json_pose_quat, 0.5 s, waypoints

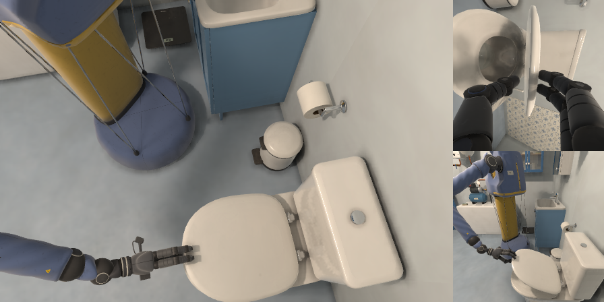R 676 -448 637, 65 66 -38, 27 27 92, 34, tips 0 -29 176, 15 28 178, -15 27 178. Camera 807 -406 1791, -18 28 -94, 83 55 1
{"arm": {"position": [0.676, -0.448, 0.637], "rotation": [0.209, 0.316, 0.769, 0.515], "gripper": 0.034, "thumb": [0.000, -0.029, 0.176], "index": [0.015, 0.028, 0.178], "middle": [-0.015, 0.027, 0.178]}}

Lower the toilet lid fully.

{"arm": {"position": [0.649, -0.479, 0.537], "rotation": [0.235, 0.302, 0.728, 0.569], "thumb": [0.000, -0.030, 0.177], "index": [0.015, 0.027, 0.178], "middle": [-0.015, 0.028, 0.178]}}
